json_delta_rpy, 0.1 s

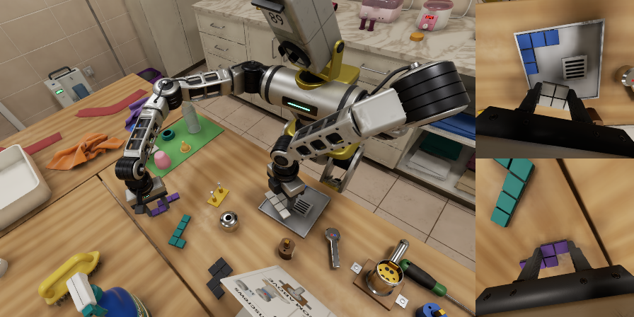R 560 -253 17, 0 0 -100, 91 -42 0, 50. L 308 78 57, 0 -1 -100, 36 93 -1, 50. Base. Camera 665 299 714, -45 -50 -74, -63 76 -13

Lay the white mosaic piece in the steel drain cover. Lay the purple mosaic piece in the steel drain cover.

{"right": {"grip": 0.38}, "left": {"position": {"x": 3.5, "y": 12.2, "z": -2.2}, "rotation": {"roll": 0.0, "pitch": 0.0, "yaw": 5.4}, "grip": 0.38}}
